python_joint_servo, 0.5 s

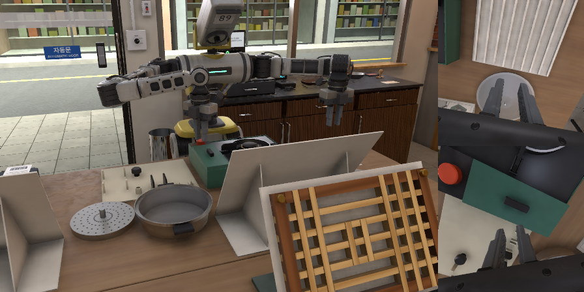R joints 84 44 -76 121 -89 100 -50, 361 -144 150, 0 0 -100, 80 60 0, 18. L joints 88 65 -77 101 91 -102 36, 432 334 174, -1 0 -100, 1 100 0, 24. Torso joints 378. Base. Camera 1477 -443 564, -89 29 -36, 31 95 -1
right.servo_j([1.469, 0.768, -1.335, 2.118, -1.550, 1.750, -0.874])
right.gripper.move(0.018)
left.servo_j([1.536, 1.135, -1.341, 1.767, 1.597, -1.774, 0.620])
left.gripper.move(0.024)
torso.move(0.378)
base.move(0.000, 0.000, 0.000)

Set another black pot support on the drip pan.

right.servo_j([1.451, 0.922, -1.310, 2.090, -1.555, 1.752, -1.402])
right.gripper.move(0.020)
